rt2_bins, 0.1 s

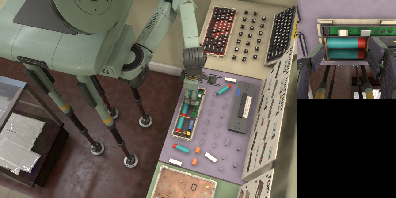R 493 -7 867, 0 0 -100, 0 -100 0, 70. Camera 655 -615 1991, -26 41 -87, 94 32 -12

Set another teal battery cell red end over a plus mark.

0 128 128 130 128 128 128 87
